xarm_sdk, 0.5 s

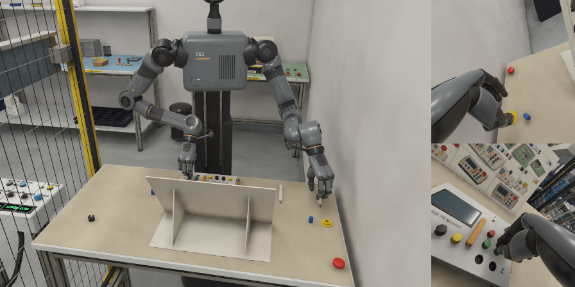R 302 -130 62, 0 0 -100, 94 -34 0, 0, tips 16 45 122, 24 52 125, 6 49 123, -13 40 61. L 594 327 140, 0 0 -100, -97 -26 0, 35, tips 17 -21 123, 26 -72 125, 6 -72 125, -13 -40 66. Camera 1590 -121 863, -89 7 -45, 8 100 0
right.set_servo_cartesian([302.5, -129.6, 61.9, 179.9, -0.2, 70.0])
right.set_gripper_position(0)
right.move_thumb(15.9, 45.3, 122.3)
right.move_index(23.9, 51.8, 124.8)
right.move_middle(5.6, 49.2, 122.6)
right.move_ring(-13.2, 40.3, 60.9)
left.set_servo_cartesian([593.6, 327.0, 140.1, 180.0, -0.2, -75.1])
left.set_gripper_position(309)
left.move_thumb(16.7, -21.0, 123.4)
left.move_index(25.8, -72.3, 124.5)
left.move_middle(5.6, -72.5, 124.6)
left.move_ring(-13.1, -40.4, 66.4)

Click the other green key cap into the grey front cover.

right.set_servo_cartesian([301.2, -132.5, 52.8, 180.1, 0.1, 70.0])
right.move_thumb(19.0, 56.9, 117.3)
right.move_index(22.9, 43.2, 121.4)
right.move_middle(5.6, 45.5, 121.0)
right.move_ring(-13.3, 41.1, 60.0)
left.set_servo_cartesian([594.3, 326.4, 139.5, 179.9, -0.1, -75.1])
left.set_gripper_position(308)
left.move_thumb(16.8, -21.4, 123.4)
left.move_index(25.7, -72.4, 124.5)
left.move_middle(5.6, -71.8, 124.5)
left.move_ring(-13.2, -40.4, 66.4)
